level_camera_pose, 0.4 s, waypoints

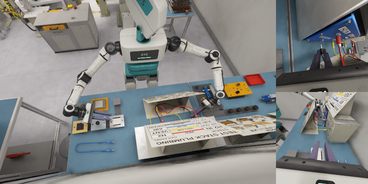R -213 862 251, 85 53 -1, -1 0 -100, 23. L 437 1005 302, -66 61 -44, -63 -77 -10, 14. Base. Camera 1060, -1 89 46, 100 1 0
R447716313585553499499500400023 L609751325434561456437423490014 B500500500

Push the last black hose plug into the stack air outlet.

L609751325434561456437423490000
